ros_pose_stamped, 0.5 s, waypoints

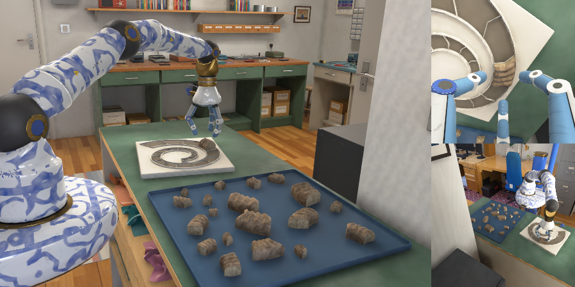R 573 372 78, 1 1 -100, 98 -19 1, 58, tips 0 -38 146, 32 18 146, -32 18 146. Base. Camera 104 -746 441, 39 87 -32, 91 -40 2
pose: {position: {x: 0.5725, y: 0.3716, z: 0.0784}, orientation: {x: 0.771, y: 0.637, z: 0.005, w: 0.000}}
gripper: {position: 0.0580}
thumb: {thumb_x: 0.0000, thumb_y: -0.0375, thumb_z: 0.1464}
index: {index_x: 0.0321, index_y: 0.0182, index_z: 0.1465}
middle: {middle_x: -0.0316, middle_y: 0.0184, middle_z: 0.1465}
base: {forward: 0.0000, left: 0.0000, turn_left: 0.000}

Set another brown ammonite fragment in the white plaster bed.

pose: {position: {x: 0.5404, y: 0.1922, z: 0.0828}, orientation: {x: 0.756, y: 0.655, z: 0.002, w: 0.002}}
gripper: {position: 0.0614}
thumb: {thumb_x: 0.0000, thumb_y: -0.0388, thumb_z: 0.1464}
index: {index_x: 0.0338, index_y: 0.0192, index_z: 0.1464}
middle: {middle_x: -0.0335, middle_y: 0.0194, middle_z: 0.1464}
base: {forward: 0.0000, left: -0.0002, turn_left: 0.000}
